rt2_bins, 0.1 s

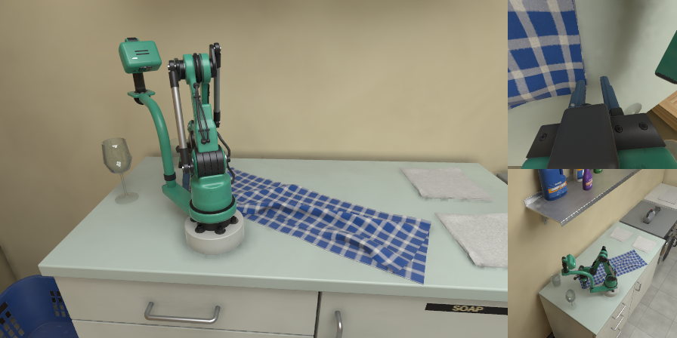R 47 207 35, -28 -9 -95, -91 -30 30, 23. Camera -315 -536 484, 57 69 -44, 77 -64 -2

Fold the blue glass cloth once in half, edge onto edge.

0 137 126 135 132 122 139 161
